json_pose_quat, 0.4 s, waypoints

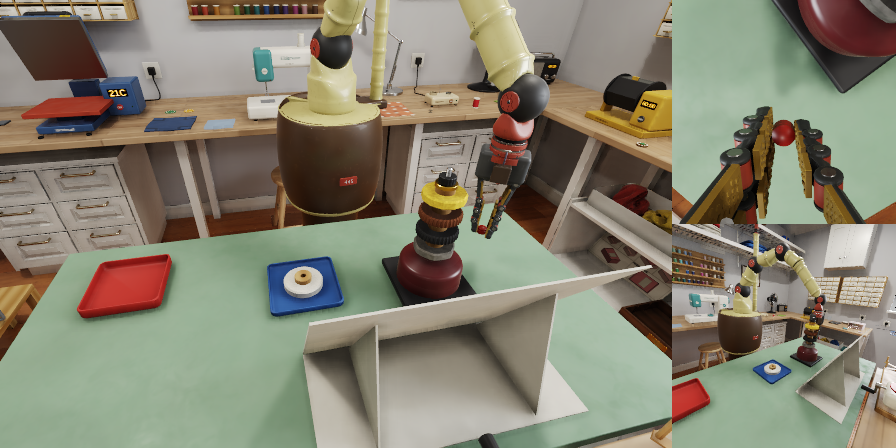R 656 149 99, -1 -1 -100, -69 -72 1, 18. Base. Camera 1150 -380 547, -77 28 -57, 33 94 0
{"arm": {"position": [0.656, 0.149, 0.099], "rotation": [0.005, 0.928, -0.373, -0.002], "gripper": 0.018}, "base": [0.000, 0.000, 0.000]}

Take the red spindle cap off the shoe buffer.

{"arm": {"position": [0.653, 0.164, 0.027], "rotation": [0.001, 0.887, -0.462, 0.001], "gripper": 0.000}}
